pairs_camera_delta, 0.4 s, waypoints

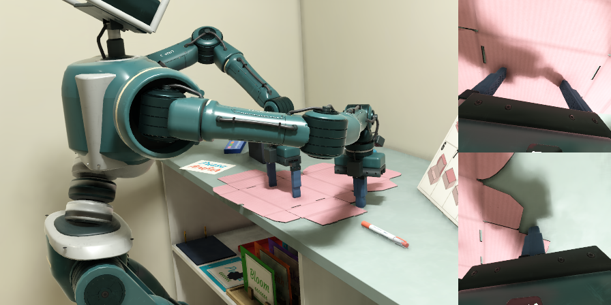R 317 119 1539, 8 96 26, 86 6 -50, 0. L 145 92 1687, 9 96 25, 44 19 -88, 110. Base. Camera 1338, -8 -96 -25

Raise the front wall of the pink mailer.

R: position x=-1 y=+1 z=-1 rotation rx=-0.1 ry=+0.0 rz=+0.3 grip=+1 | L: position x=-3 y=+5 z=+0 rotation rx=-0.3 ry=+0.2 rz=+0.3 grip=+1 | base forward=+0 left=+0 turn_left=+0.0
